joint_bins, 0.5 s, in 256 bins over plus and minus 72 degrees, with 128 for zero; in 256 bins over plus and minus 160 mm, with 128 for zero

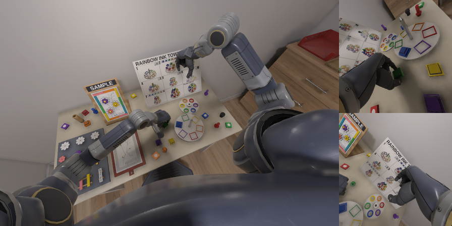R joints 53 71 -60 106 66 -87 16, 502 -199 292, 0 0 -100, 91 42 0, 31, tips 15 15 124, 15 79 125, 6 44 74, -10 40 66, -22 39 60. L joints 33 35 -92 98 34 -57 2, 377 -64 32, 0 -2 -100, -47 88 -2, 15, tips 15 -26 124, 15 -69 125, 6 -43 69, -10 -40 62, -21 -40 55. Torso joints 617. Base. Head -15 60. Camera 97 -18 661, 48 -13 -87, -26 -96 0

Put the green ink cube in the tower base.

128 128 128 128 128 128 128 81 128 128 128 128 128 128 128 128 128 128 128 128 128 128 128 81 154 152 98 169 124 110 0 128 127 128 128 128 128 128 128 125 128 128 126 128 127 126 128 128 128 128 128 128
